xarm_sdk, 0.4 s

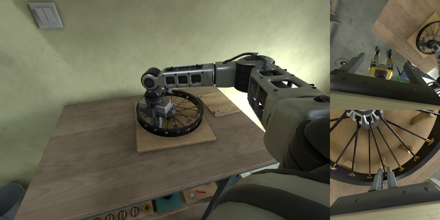R 455 -297 77, -8 1 -100, -90 -43 7, 12. L 401 48 510, 0 0 -100, 0 -100 0, 110. Base. Head -39 39. Camera 107 -54 506, 60 -49 -63, -63 -77 0
right.set_servo_cartesian([455.3, -296.7, 76.6, 176.2, 2.5, -64.9])
right.set_gripper_position(96)
left.set_servo_cartesian([400.8, 48.1, 509.7, 180.0, -0.1, 0.1])
left.set_gripper_position(850)
base.move(0.0, 0.0, 0.0)
head.move(-39.3, 39.0)

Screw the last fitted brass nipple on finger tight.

right.set_servo_cartesian([457.8, -296.2, 76.6, 145.6, 0.2, -70.6])
right.set_gripper_position(3)
left.set_servo_cartesian([400.5, 47.9, 509.8, 180.0, 0.0, 0.1])
base.move(0.0, 0.1, 0.0)
head.move(-39.2, 39.0)
